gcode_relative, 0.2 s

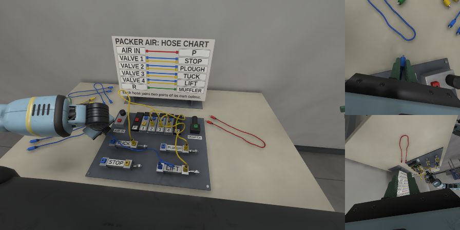R 464 -519 251, 26 70 -67, -94 34 0, 25. L 443 380 42, 20 47 -86, 92 -39 0, 12. Base. Head 5 50. Camera 175 7 522, 64 6 -76, 9 -100 0

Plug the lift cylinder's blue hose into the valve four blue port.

T2 G91 G1 X2.7 Y-5.0 Z38.5 A-2.2 B1.6 C-0.8 S0.0
